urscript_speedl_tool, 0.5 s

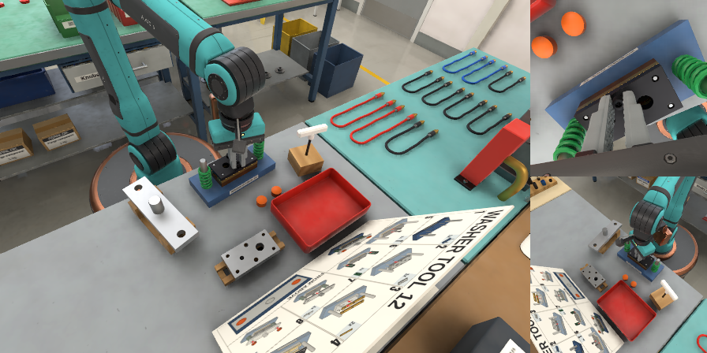R -36 500 450, 0 100 0, -94 0 -34, 12. Camera 575, 5 77 63, 100 -6 0

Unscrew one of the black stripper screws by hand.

speedl(in_tool([0.000, 0.001, 0.000, 0.01, -0.01, -0.01]), a=5)
rq_move(209)
